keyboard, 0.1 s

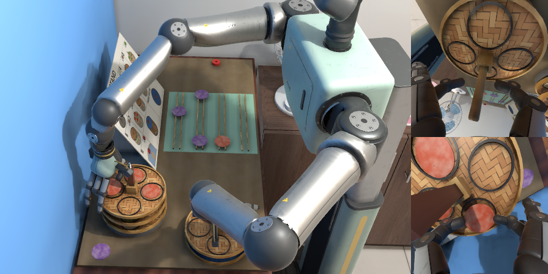R -246 1201 987, 4 100 -2, -52 0 -86, 47, tips 0 -34 131, 23 83 142, 0 31 133, -23 82 143. L 75 1221 904, 21 85 49, -98 16 12, 50, tips 0 35 130, 23 -98 133, 0 -33 132, -23 -103 129. Camera 1332, 2 71 71, 100 -2 0

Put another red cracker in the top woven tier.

R> f1 w1 x15
